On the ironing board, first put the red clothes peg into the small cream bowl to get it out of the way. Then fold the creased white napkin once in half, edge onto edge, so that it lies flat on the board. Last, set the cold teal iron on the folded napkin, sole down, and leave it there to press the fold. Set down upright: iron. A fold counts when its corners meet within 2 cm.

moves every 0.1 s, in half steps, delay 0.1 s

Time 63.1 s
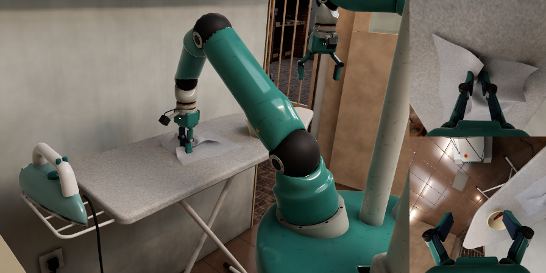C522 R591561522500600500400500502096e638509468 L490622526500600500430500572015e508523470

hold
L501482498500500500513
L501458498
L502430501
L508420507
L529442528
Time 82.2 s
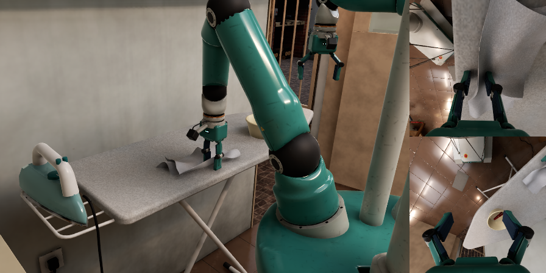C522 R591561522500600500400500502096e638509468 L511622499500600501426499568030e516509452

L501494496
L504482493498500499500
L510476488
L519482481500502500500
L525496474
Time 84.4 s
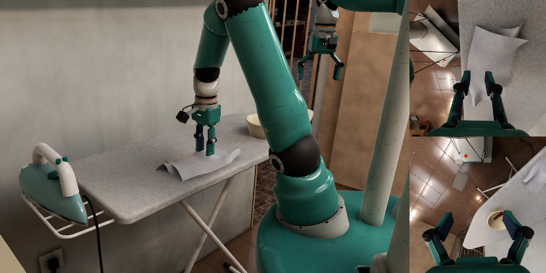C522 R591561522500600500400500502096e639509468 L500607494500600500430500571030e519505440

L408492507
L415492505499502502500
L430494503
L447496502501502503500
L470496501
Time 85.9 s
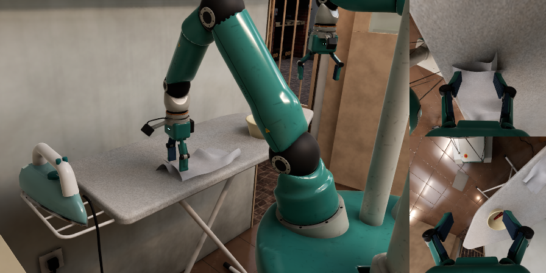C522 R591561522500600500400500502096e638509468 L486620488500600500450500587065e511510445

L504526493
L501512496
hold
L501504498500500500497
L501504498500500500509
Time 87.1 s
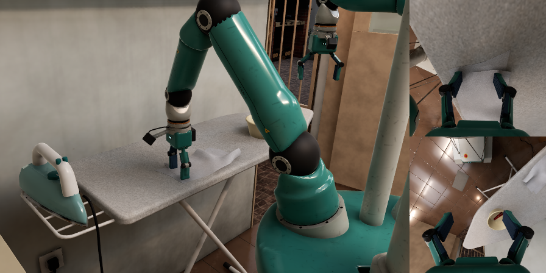C522 R591561521500600500400500502096e638509468 L487623487500600500450500586065e510510446

L500504485498486499500
L501504484498486499500
L501504484498486499500
L501504484498486499500
L502504482498486499500
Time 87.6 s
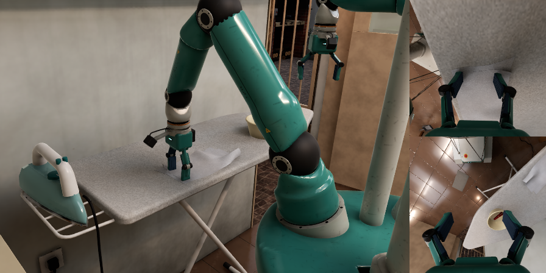C522 R591561522500600500400500502096e638509468 L487623485499600501440499580065e511510444

L502502482498486499500
L502490486497488497500
L503474490497492497500
L506446502
L514428515
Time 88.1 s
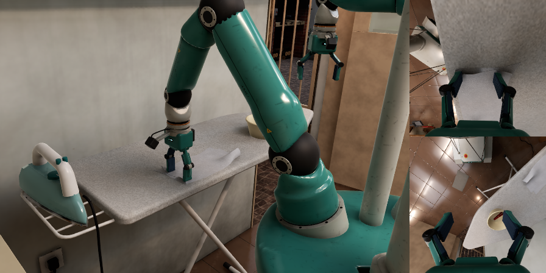C522 R590561522500600500400500502096e638509468 L487620482500600500433500574065e515507440

L533444544
L552472569500498500500
L562490582
L564496583
L564496583
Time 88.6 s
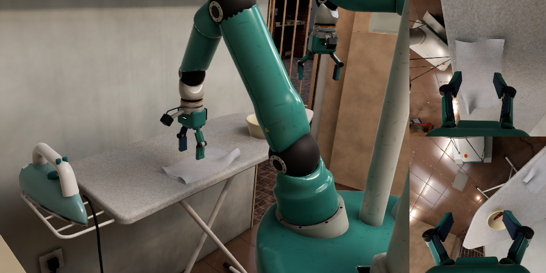C522 R591561522500600500400500502096e638509468 L499610497500600500432500573065e517507445

L564496583
L562496582501498498500
L560496577
L553496567
L541496550
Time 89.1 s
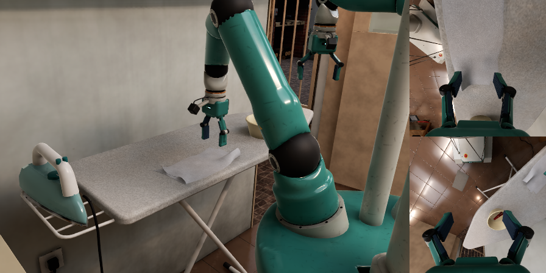C522 R591561522500600500400500502096e638509468 L516609519500600499431500573065e519511461

L523498528
hold
hold
hold
hold
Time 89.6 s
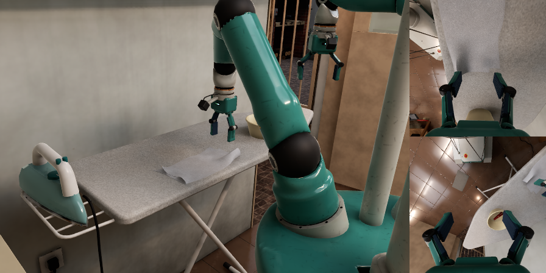C522 R591561522500600500400500502096e638509468 L520609524500600500431500573065e520512464

L498514506500504500460
L494532513500506500460
L495540511500504500460
L498536506502502501461
L500530500
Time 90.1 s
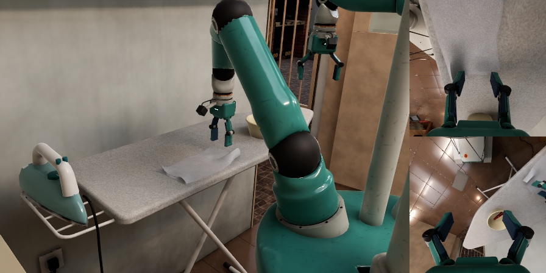C522 R591561522500600500400500502096e638509468 L519616527500600499433501575041e519515469

L501524498
L499518497
L499514497
L500508500
hold
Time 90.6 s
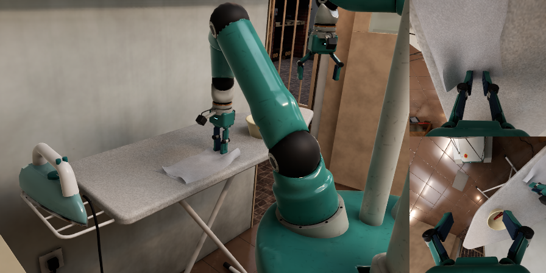C522 R591561522500600500400500502096e638509468 L519622526500600500434500575020e518517471

hold
hold
L490500505500496500500
L477500512500490500500
L471500514500488500500
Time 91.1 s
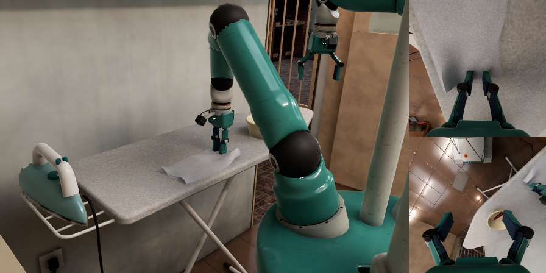C522 R591561521500600500400500502096e638509468 L517622528500600500431500572020e517518472

L469498513500488500500
L476486511500492500500
L484470505499494502500
L485444493
L480428477502500501500
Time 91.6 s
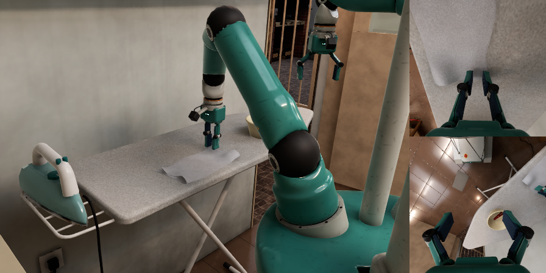C522 R591561522500600500400500502096e638509468 L511616529500600499426500567020e517517470

L459446451502504501500
L438476428500504500500
L431492420498504499500
L431492420498504499500
L433492418500506500500
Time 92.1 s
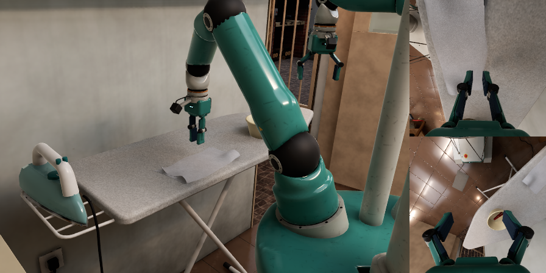C522 R591561522500600500400500502096e638509468 L496608512500600500429500570020e514511454

L436492422
L445494435499504502500
L457496449497504501500
L475496471
hold
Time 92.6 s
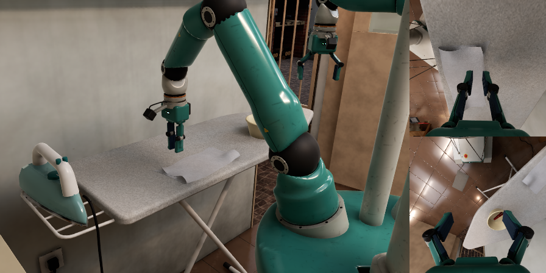C522 R591561522500600500400500502096e638509468 L483607496500600500431500573020e513509445

hold
L500498500
L499502497
L499524483
L498548472
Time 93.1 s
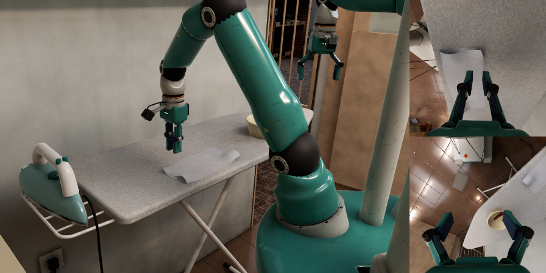C522 R591561522500600500400500502096e638509468 L482610495500600500431500572020e513509445

L498554474
L498548485
L500536494
L499526497
L499512497
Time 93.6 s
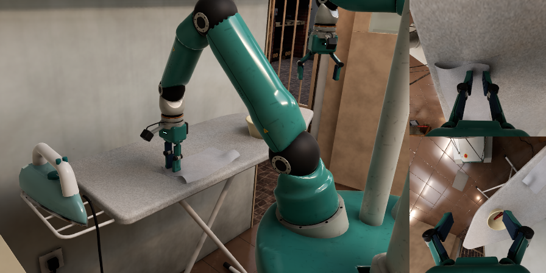C522 R591561522500600500400500502096e639509468 L482622491500600500431500573020e509512448

hold
hold
L489504501
L479504502
L472502504
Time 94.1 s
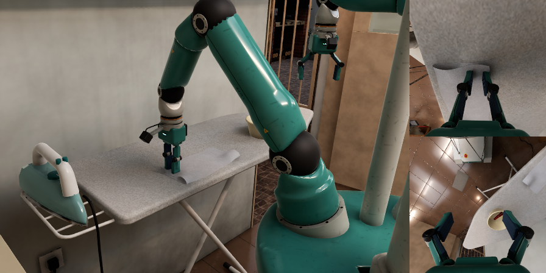C522 R591561521500600500400500502096e638509468 L480622492500600500431500572020e508513449

L471500506
L480486504
L489468503
L490444499
L487432496
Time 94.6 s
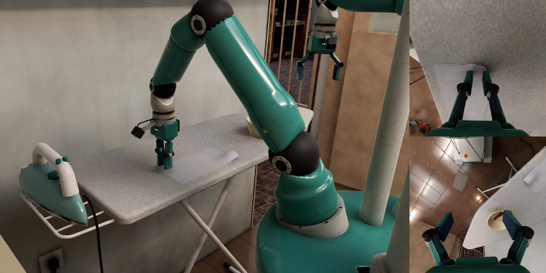C522 R591561522500600500400500502096e638509468 L475616492500600500431500573020e509512447

L476442490
L468460490
L477480493
hold
hold
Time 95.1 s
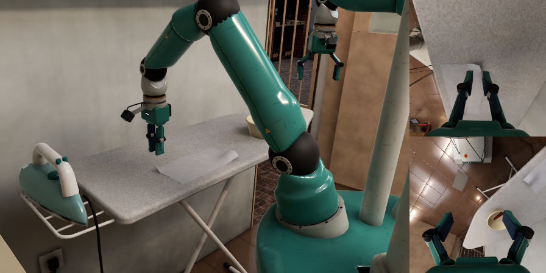C522 R591561522500600500400500502096e638509468 L470607491500600500431500572020e510510445

L501498498
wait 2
L486486491502488501540
L471476480504476499500
L460470473504470499500
L457468470504466499500
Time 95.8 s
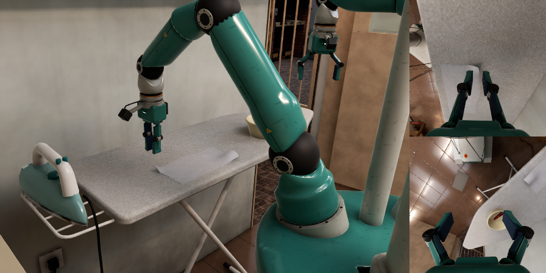C522 R591561522500600500400500502096e638509468 L466604488500600502423499564023e510510442

L455466471504464499500
L455466469504462501500
L455466469504462501500
L455466469504464499500
L455466469504464499500
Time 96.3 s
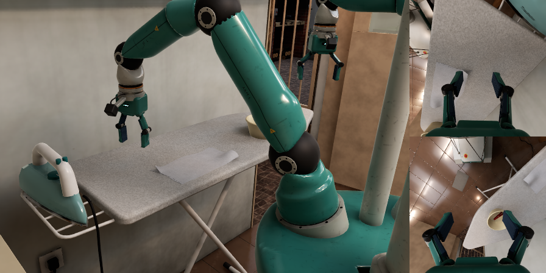C522 R591561522500600500400500502096e638509468 L454595480499600506406497534060e510510439

L455468469504464501500
L456472472504464501500
L458476472504464499500
L460480473504462499500
L460482473504462501500
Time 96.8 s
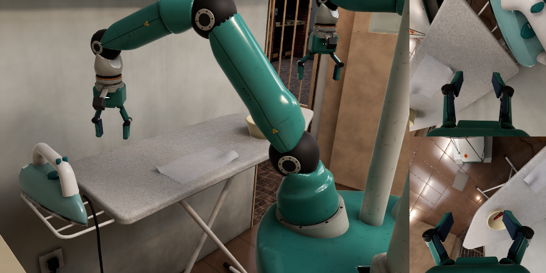C522 R591561522500600500400500502096e638509468 L442588472497600509400497500060e507511438

L457482470504464501500
L450484466504464499500
L446488464504464499500
L444492464504464501500
L446494464504464501500
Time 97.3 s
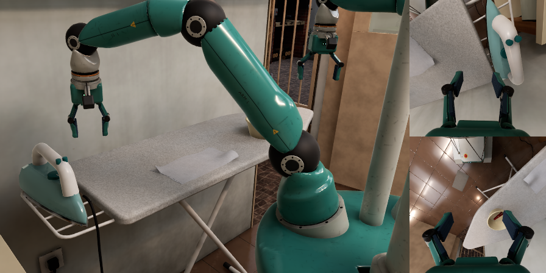C522 R591561522500600500400500502096e639509468 L429584464493599512406498465060e500516437

L448498465504462501500
L450502466504464499500
L453504469504466499500
L460502473504470501500
L469502480501476503500
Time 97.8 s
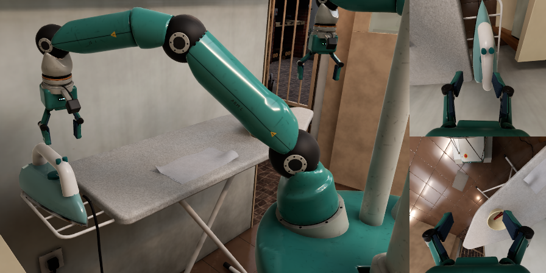C522 R591561522500600500400500502096e639509468 L415585455490599513423500436060e492524436

L483500488502486501500
hold
hold
hold
L496526505
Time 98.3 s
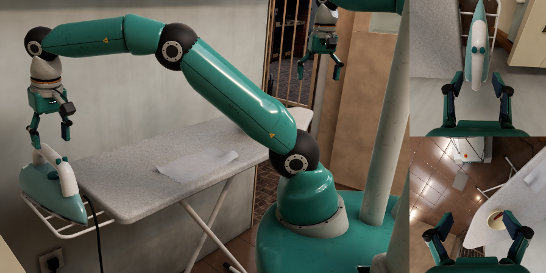C522 R591561522500600500400500502096e638509468 L412585453488598513429501430060e490526435

L493556508500502500500
L493568510
L493560508499502502500
L496546507
L498532506500502500500
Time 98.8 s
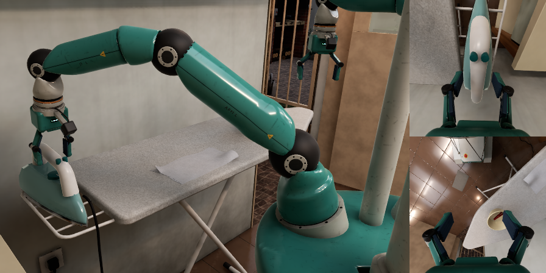C522 R591561522500600500400500502096e638509468 L410599455488598513428500431060e487530436

L499516502
hold
hold
hold
L498498499500500500460
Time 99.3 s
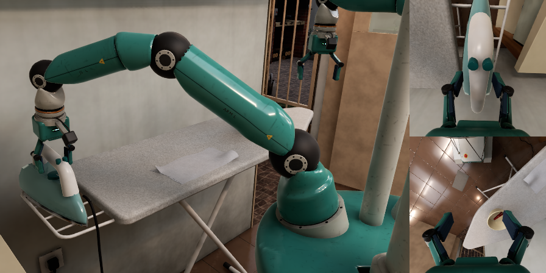C522 R591561522500600500400500502096e638509468 L410603455488598513427500431060e486530437

L498498499500500500460
L500498500500500500460
hold
L500498500500500500460
L501498498500500500462
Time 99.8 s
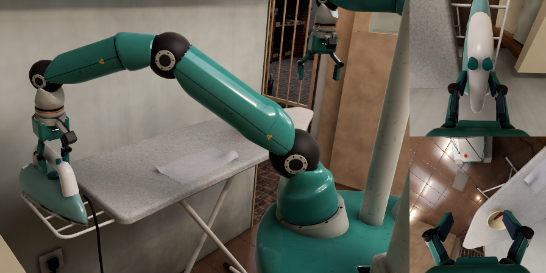C522 R591561522500600500400500502096e638509468 L410603455488598513427500431032e486531437

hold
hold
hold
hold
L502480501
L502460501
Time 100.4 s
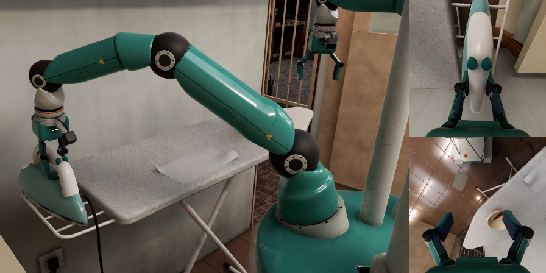C522 R590561522500600500400500502096e638509468 L410603455489599513427500431028e486531437

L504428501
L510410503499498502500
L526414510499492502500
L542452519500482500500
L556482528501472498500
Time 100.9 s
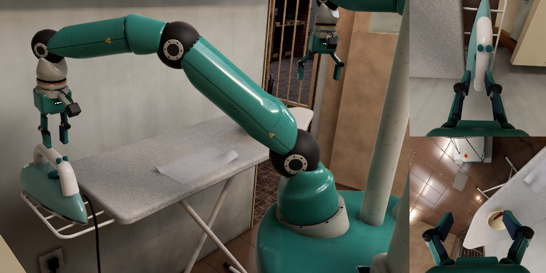C522 R591561521500600500400500502096e638509468 L415585458487598512432500426026e493523437

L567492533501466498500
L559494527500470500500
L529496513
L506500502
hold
